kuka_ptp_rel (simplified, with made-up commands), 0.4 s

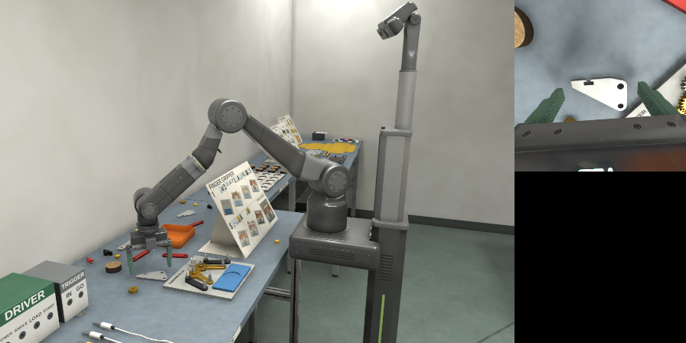R joints -40 64 64 0 51 87, 575 346 36, 0 0 -100, -73 -68 0, 110. Torso joints 534. Base. Camera -126 1334 644, 31 -92 -24, -95 -32 0

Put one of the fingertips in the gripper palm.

PTP_REL {A1 0.01, A2 1.92, A3 -0.33, A4 0.00, A5 -1.61, A6 -0.01}
